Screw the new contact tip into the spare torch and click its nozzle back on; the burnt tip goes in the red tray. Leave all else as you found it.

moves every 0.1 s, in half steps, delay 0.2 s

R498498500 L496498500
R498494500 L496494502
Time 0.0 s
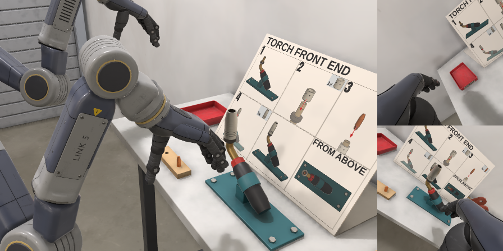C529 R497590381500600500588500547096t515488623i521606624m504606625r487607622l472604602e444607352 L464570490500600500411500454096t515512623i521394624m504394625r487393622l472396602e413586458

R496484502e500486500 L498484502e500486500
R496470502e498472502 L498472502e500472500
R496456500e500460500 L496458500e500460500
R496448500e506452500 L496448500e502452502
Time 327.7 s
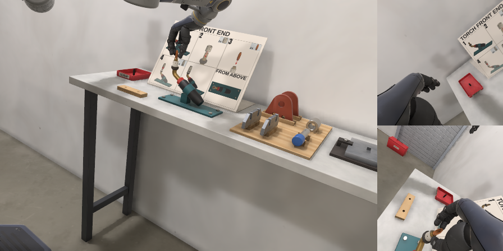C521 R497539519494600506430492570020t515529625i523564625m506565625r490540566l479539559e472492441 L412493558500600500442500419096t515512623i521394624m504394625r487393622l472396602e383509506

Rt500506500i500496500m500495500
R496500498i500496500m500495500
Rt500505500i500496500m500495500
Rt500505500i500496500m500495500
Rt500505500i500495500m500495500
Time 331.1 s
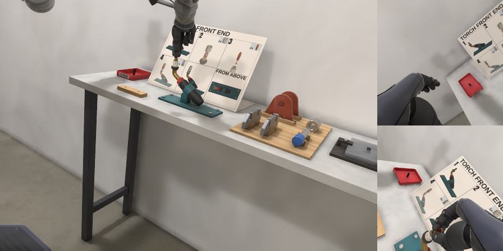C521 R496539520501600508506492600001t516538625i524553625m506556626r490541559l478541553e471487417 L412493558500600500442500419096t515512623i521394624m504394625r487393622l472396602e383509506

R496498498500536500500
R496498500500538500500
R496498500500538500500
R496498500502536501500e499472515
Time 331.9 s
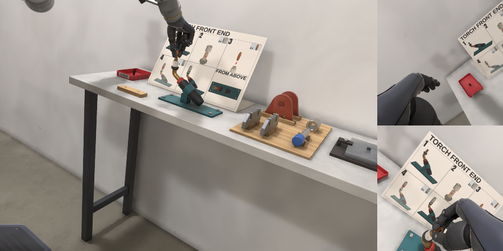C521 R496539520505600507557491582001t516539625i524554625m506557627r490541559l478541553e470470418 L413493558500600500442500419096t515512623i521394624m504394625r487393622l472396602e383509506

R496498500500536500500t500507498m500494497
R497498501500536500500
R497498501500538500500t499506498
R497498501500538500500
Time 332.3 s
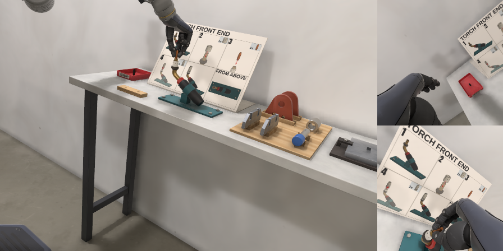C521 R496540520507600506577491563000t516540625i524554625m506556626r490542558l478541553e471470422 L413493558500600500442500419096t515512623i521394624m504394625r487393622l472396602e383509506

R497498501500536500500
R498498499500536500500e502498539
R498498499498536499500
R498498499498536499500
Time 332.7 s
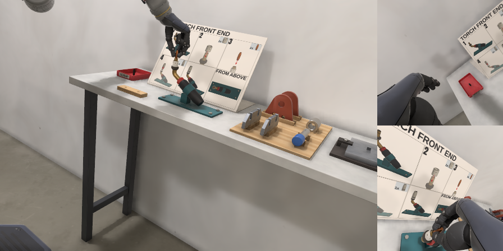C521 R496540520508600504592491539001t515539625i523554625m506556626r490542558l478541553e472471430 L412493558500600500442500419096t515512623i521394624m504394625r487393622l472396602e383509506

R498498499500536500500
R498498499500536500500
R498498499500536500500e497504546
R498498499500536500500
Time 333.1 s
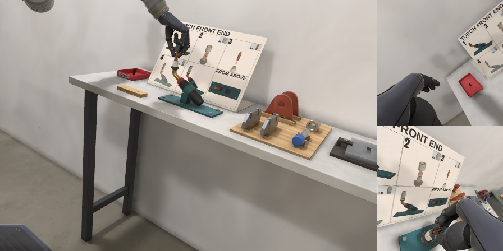C521 R496540520509600502599491512001t515539625i523554625m506555626r490542558l478541553e472472438 L412493558500600500442500419096t515512623i521394624m504394625r487393622l472396602e383509506

R498498499498536499500
R498498499498536499500t500509497
R496498498500536500500t500508498i500499500e491504543
R497498496500536500500t500509497
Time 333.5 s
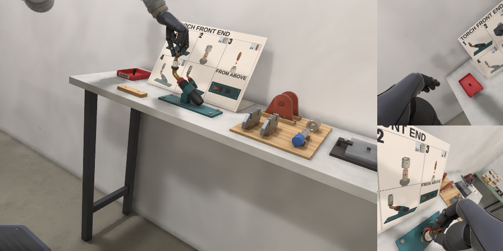C521 R496540520509600499599491488001t515539625i523554625m506555626r490542558l478541553e471473448 L412493558500600500442500419096t515512623i521394624m504394625r487393622l472396602e383509506

R497498496500536500500i500498499
R497498496500536500500t500510497i499497499r500500499l500500499
R497498496498536499500m500495498r500500498
R497498496498536499500t500510497r500501498l500501498
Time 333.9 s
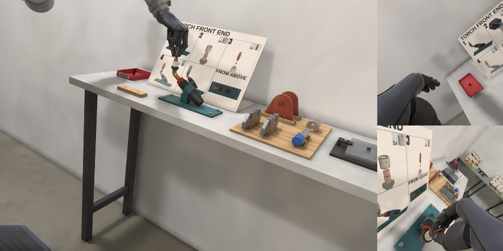C521 R496540521508600497591491458000t516539625i524554625m506555626r490542558l478541553e469474456 L412493559500600500442500419096t515512623i521394624m504394625r487393622l472396602e383509506

R497498496500528500500
R497498496500520500500
hold
R498498495500504500500
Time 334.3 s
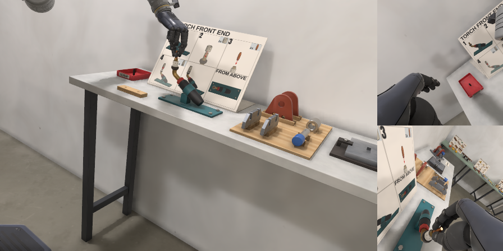C521 R496540521507600495578491438000t516539625i524554625m506554626r490543556l478542551e467477463 L412493559500600500442500419096t515512623i521394624m504394625r487393622l472396602e383509506

hold
hold
Rt500509497i499498499m500497498l500500501
Rt499502498i500503500m500502499r500498503
Rt499493499i500508500m500508499r500498507l501499504
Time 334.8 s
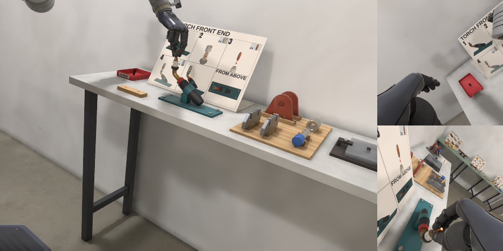C521 R496540521507600495576491436000t516539625i524554625m506554626r490543556l478542551e467478464 L412493559500600500442500419096t515512623i521394624m504394625r487393622l472396602e383509506

R496498495t499491499i501509500m500510500r500498508l501498505
Rt499491500i500508500r500499506
Rt500495500i500504500r500499503
Rr500500502l500500502
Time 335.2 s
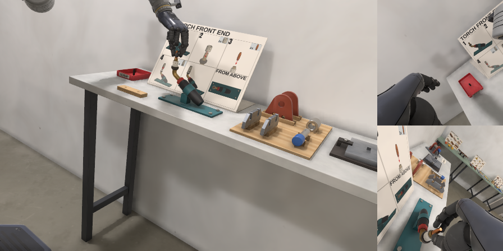C521 R496539520507600494576491435012t515534624i524561625m506560625r490541562l479541555e467478464 L412493558500600500442500419096t515512623i521394624m504394625r487393622l472396602e383509506

hold
Rl500500502
hold
R496498498500494500500t500501500
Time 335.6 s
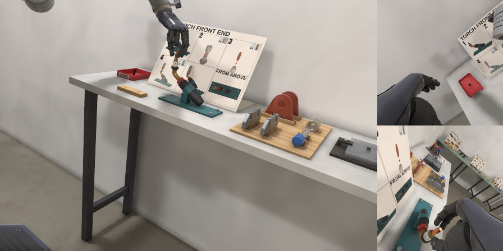C521 R496540520507600494576491436021t515529624i524565625m506564625r490540566l479540557e467478464 L413493558500600500442500419096t515512623i521394624m504394625r487393622l472396602e383509506

R496498498500488500500l500499501e502490492
R498498499500480500500
R498498499500470500500
R498498499501466498500
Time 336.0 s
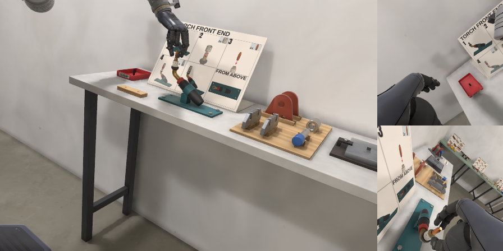C521 R496540520507600494578491438021t515529624i524565625m506564625r490540566l478540559e467477463 L412493558500600500442500419096t515512623i521394624m504394625r487393622l472396602e383509506

R496498498501464498500l501500500
R496498498500464500500
R496496498500464500500e507484465
R496496498500464500500
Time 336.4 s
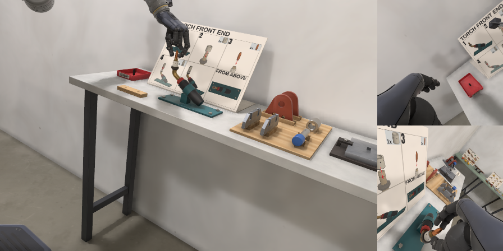C521 R496540520509600497591491460020t515530624i524565625m506564625r490540566l478539559e469475456 L413493558500600500442500419096t515512623i521394624m504394625r487393622l472396602e383509506

R496498498500464500500
R496498498500464500500
R496496498500464500500
R496496498500464500500e503490459
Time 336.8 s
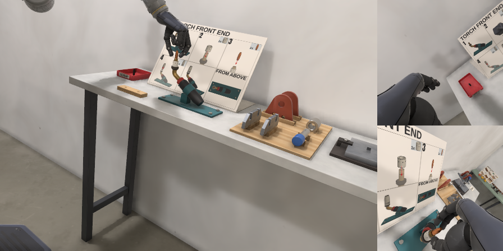C521 R496540520509600499599491487020t515530624i524565625m506564625r490540566l479539559e471473448 L412493558500600500442500419096t515512623i521394624m504394625r487393622l472396602e383509506

R496498498500464500500
R496500498500464500500
R496498498502464501500
R496498498502464501500e500498462
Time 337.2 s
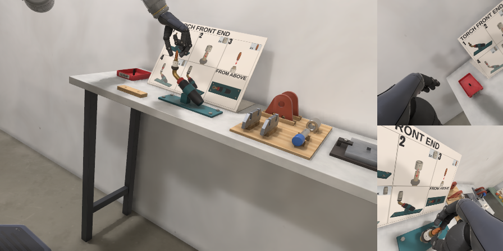C521 R496539520509600501598491515020t515530624i524565625m506564625r490540566l479539559e472471439 L413493558500600500442500419096t515512623i521394624m504394625r487393622l472396602e383509506

R496500498501464498500
R498498499501464498500
R498498499500464500500
R498498499499464502500e497502471
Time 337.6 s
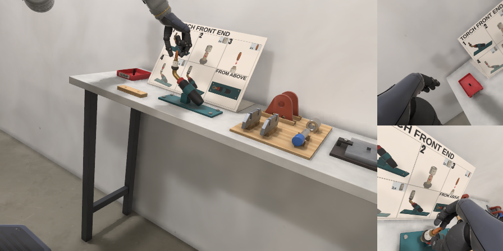C521 R496540520509600504591491541020t515530624i524565625m506564625r490540566l479539559e472471430 L413493558500600500442500419096t515512623i521394624m504394625r487393622l472396602e383509506

R496498498500464500500
R498498499502464501500
R496498498502464501500e496502478
R498498499500464500500
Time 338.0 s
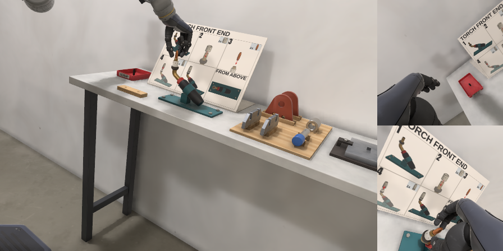C521 R496540520507600505576491565020t515530624i524565625m506564625r490540566l479539559e471471423 L413493558500600500442500419096t515512623i521394624m504394625r487393622l472396602e383509506

R496498498500464500500
R497498496500464500500
R499498497500464500500
R499498497500464500500e501528489
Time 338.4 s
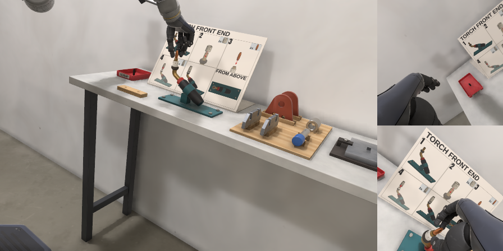C521 R496540520505600507555492583020t515530624i524565625m506564625r490540566l479539559e470472418 L412493558500600500442500419096t515512623i521394624m504394625r487393622l472396602e383509506

R498498499501464498500
R497498501501464498500
R497498501500464500500
R498498499500462500500
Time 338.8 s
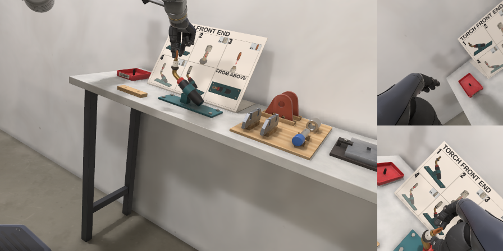C521 R496539519503600508531491595020t515530624i524565625m506564625r490540566l479539559e470478415 L413493558500600500442500419096t515512623i521394624m504394625r487393622l472396602e383509506

R498498499498462499500
R497498501498464499500e504526522
R497498501500464500500
R497498501500462500500
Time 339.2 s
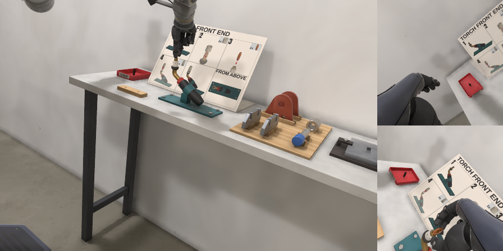C521 R496539519500600509507491599020t515530624i524565625m506564625r490540566l479539559e471488416 L413493558500600500442500419096t515512623i521394624m504394625r487393622l472396602e383509506

R496500500500462500500
R496500498501464498500e505510534
R498498499501464498500
R498496499500464500500
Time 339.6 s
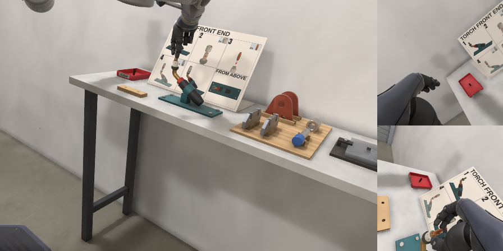C521 R496539520498600508476491597020t515530624i524565625m506564625r490540566l479539559e472493422 L412493558500600500442500419096t515512623i521394624m504394625r487393622l472396602e383509506

R498500499498464499500
R500500500498464499500
R498500499500464500500
R496498498500468500500
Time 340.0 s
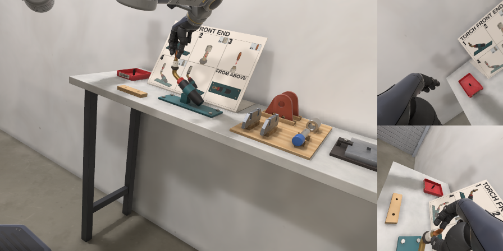C521 R496539520496600508453491588020t515530624i524565625m506564625r490540566l479539559e472493430 L412493558500600500442500419096t515512623i521394624m504394625r487393622l472396602e383509506

R496498500498476499500e498488542
R496496500498486499500
R496498498500494500500
hold
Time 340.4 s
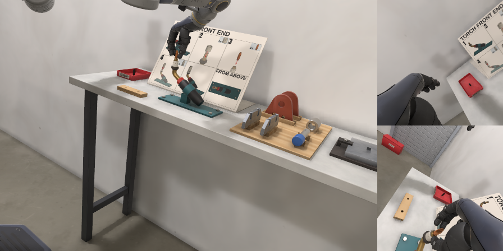C521 R496540520494600506432491572020t515530624i524565625m506564625r490540566l479539559e472492440 L413493558500600500442500419096t515512623i521394624m504394625r487393622l472396602e383509506

hold
R496498500
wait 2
R496498500
R496498500
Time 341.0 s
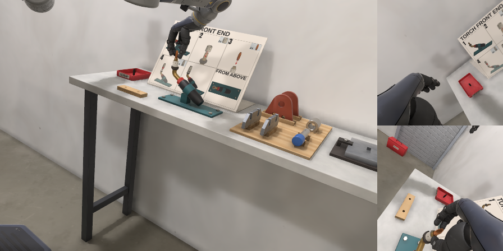C521 R496540520494600506430491570020t515530624i524565625m506564625r490540566l479539559e472492441 L413493558500600500442500419096t515512623i521394624m504394625r487393622l472396602e383509506

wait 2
Rt500504500i500496500m500495500
hold
Ri500496500m500495500
Rt500503500i500496500m500495500
Rt500503500i500496500m500495500
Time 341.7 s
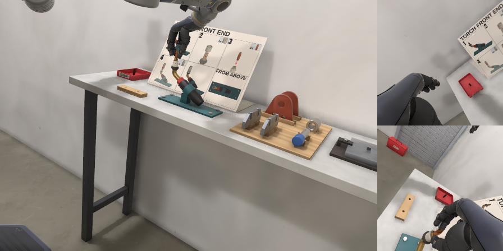C521 R496540520494600506430491571014t515532624i524562625m506561625r490540566l479539559e472492441 L413493558500600500442500419096t515512623i521394624m504394625r487393622l472396602e383509506

Rt499503500i500496500m500495500
Rt499504500i500496500m500494500
Rt500499500i500496500m500500499
R497498501500508500500i500495500
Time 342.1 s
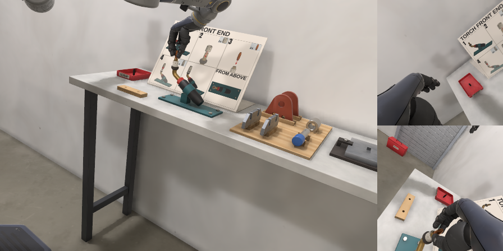C521 R496540520494600506430491571006t515535624i524557625m506556626r490540566l479539559e472492441 L412493558500600500442500419096t515512623i521394624m504394625r487393622l472396602e383509506

R496500500500516500500t500501500m500498499
R496498498501526498500t500506499i499499499m500495499r500500499
R497496496501534498500t500508498m500494499r500500497l500500498
R496496495500536500500t500506498e501496455
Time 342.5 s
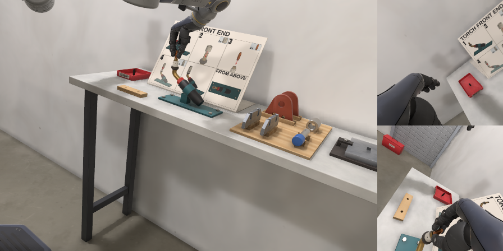C521 R496540520494600506433491573005t515534624i524553625m506556625r490540566l479539559e473493439 L412493558500600500442500419096t515512623i521394624m504394625r487393622l472396602e383509506

R495498497500536500500t500506498i500499499r500500497l500500497
R494496499500536500500t501506498i500498499m499494497r500500497
R495496497500536500500t501507498m499493497r500500497l501501498
R495496497500536500500t501508498r500500497l501501498
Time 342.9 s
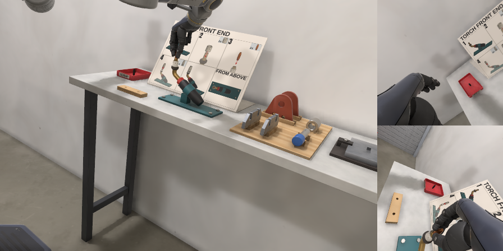C521 R496540520496600508456492589003t515537624i523553625m507555626r490540563l479539557e473492428 L413493558500600500442500419096t515512623i521394624m504394625r487393622l472396602e383509506

R495496497500536500500r500500497l501501498
R495496497500536500500m499493496l500500498e496482473
R494498499501536498500m499492496r500501497l500500498
R494498499501536498500
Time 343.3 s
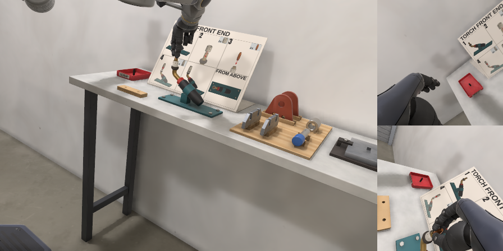C521 R496540520498600508482492598002t515537624i524553624m507555626r490540560l479540554e472492420 L413493558500600500442500419096t515512623i521394624m504394625r487393622l472396602e383509506

R494496499500536500500e498462486
R494496499500536500500r499501499l500501499
R494496499500536500500
R494496499500538500500
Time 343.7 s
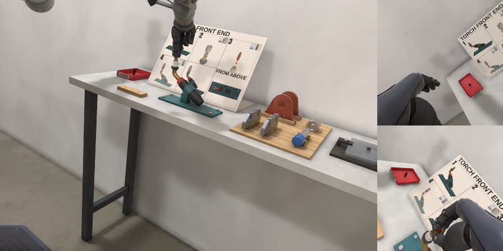C521 R496540520501600509509491599001t515538624i524553624m506554626r490541557l479540552e471485416 L413493558500600500442500419096t515512623i521394624m504394625r487393622l472396602e383509506

R495496497498538499500r500501499l500501499
R495496497498536499500
R494496499500536500500
R494496499500536500500e502490517
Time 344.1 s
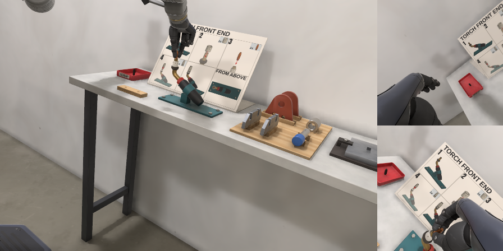C521 R496540520503600509533491594001t516538624i524553624m506555626r490542557l478541552e470475416 L413493558500600500442500419096t515512623i521394624m504394625r487393622l472396602e383509506

R494496499498536499500
R494496499498536499500t499505498r500501500
R492496498498538499500
R494496499501538498500e506508528
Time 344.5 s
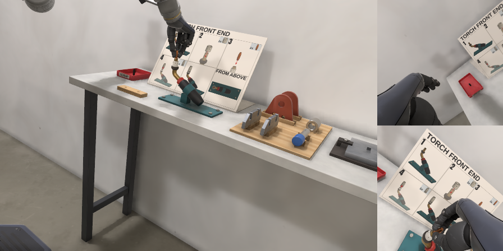C521 R496540520505600507560491580001t516538624i524553624m506555626r490543556l478542551e470470419 L413493558500600500442500419096t515512623i521394624m504394625r487393622l472396602e383509506

R494498499501536498500m500491495
R494496499498536499500t500506498m500494497
R496496500498538499500
R496496500498538499500
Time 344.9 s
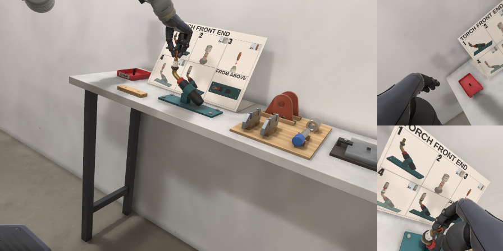C521 R496540520507600506579491560000t515539624i524554625m506555626r490543556l478542551e471471424 L413493558500600500442500419096t515512623i521394624m504394625r487393622l472396602e383509506

R496496500498536499500
R496496500500536500500
R496496500500538500500e500502547
R496496500498538499500
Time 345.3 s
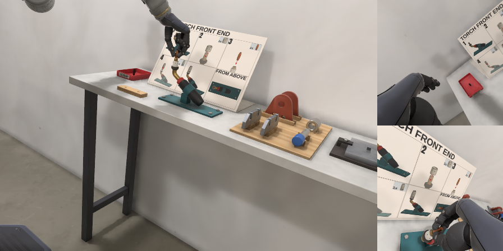C521 R496540520508600503593491536000t515539623i524554625m506555626r490543556l478542551e472472432 L413493558500600500442500419096t515512623i521394624m504394625r487393622l472396602e383509506

R496496500498536499500
R496496498500536500500
R498496499500536500500e496504543
R498496499498536499500
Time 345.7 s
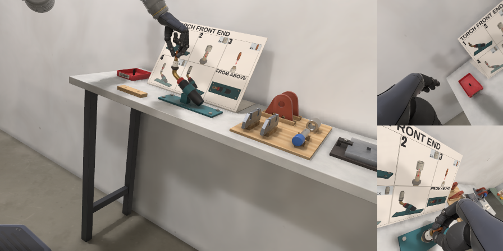C521 R495540520509600501599491509000t516540623i524554625m506555626r490543556l478542551e472472441 L413493558500600500442500419096t515512623i521394624m504394625r487393622l472396602e383509506

R498496499498536499500t500504499
R498498499500536500500t500503499i499498500m500495498r500499501l501499501
R498496499500536500500
R498496499500536500500m500496498r500499502e489506542
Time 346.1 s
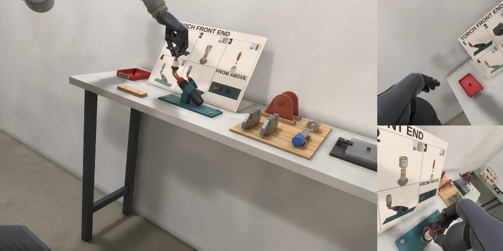C521 R496540520509600498598491482000t516539624i524554625m506554626r490543556l478542551e471474449 L412493558500600500442500419096t515512623i521394624m504394625r487393622l472396602e383509506

R496498498500536500500t500505499l500500501
R496498498499536497500
R496498498498536499500
R496498498500528500500
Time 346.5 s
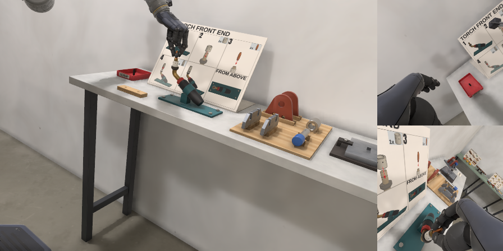C521 R496540520508600497589492455000t516538624i524554625m506553626r490542558l479541552e469476457 L413493558500600500442500419096t515512623i521394624m504394625r487393622l472396602e383509506

R496498498500520500500t500506498i499497499m500495498
R496498498500510500500r500500499
Rt500507497l500500499
Rr500501498
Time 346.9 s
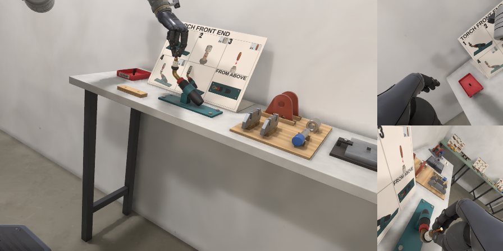C521 R496540521507600495577491437000t516538624i524554625m506553626r490542558l478541553e467478463 L413493558500600500442500419096t515512623i521394624m504394625r487393622l472396602e383509506

Rl500501499
R496498498t500507498
Rt500503499i499500499m500499498r500499502l501500501
R496498498500500500500t499496500i500506500m500506499r500497504l500499503
Rt499492500i500510500m500511499r500499506l500498504
Rt499491500i500509500m500511500r500499504l501498506
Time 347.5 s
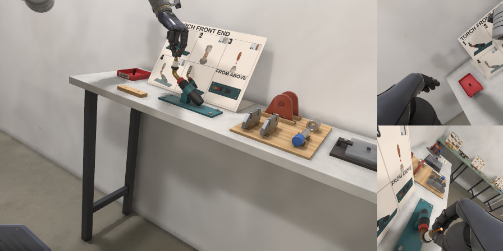C521 R496540521507600494576491436000t516538624i524554625m507553626r490543557l478542552e467478464 L413493558500600500442500419096t515512623i521394624m504394625r487393622l472396602e383509506

Rt499494501r500500503
Rm500502501r500500502l501499504
Rr500500502
Rr500500502
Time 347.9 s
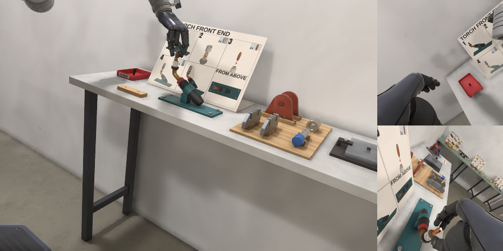C521 R496540520507600494576491436020t515530624i524564625m507565625r490541563l479539558e467479464 L412493558500600500442500419096t515512623i521394624m504394625r487393622l472396602e383509506

Rr500500502
hold
R496498500500492500500
R496498500500484500500
R496498498501474498500e507484479
